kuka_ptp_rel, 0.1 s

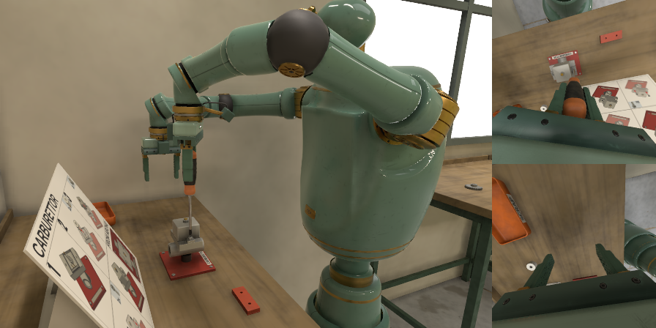R joints 88 43 -83 87 121 -112 -21, 533 -261 158, 1 0 -100, -98 -18 0, 80. L joints 119 15 -111 89 141 -92 79, 477 42 243, 0 0 -100, 28 96 0, 29. Torso joints 368. Base. Camera 549 777 444, -26 -94 -23, -97 26 3

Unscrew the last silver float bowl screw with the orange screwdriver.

R: PTP_REL {A1 0.00, A2 -0.07, A3 -0.01, A4 -0.09, A5 0.00, A6 -0.01, A7 -0.01}
L: PTP_REL {A1 -2.14, A2 0.43, A3 2.86, A4 -0.32, A5 -0.87, A6 -2.87, A7 -10.52}
L: GRIP(0.0)
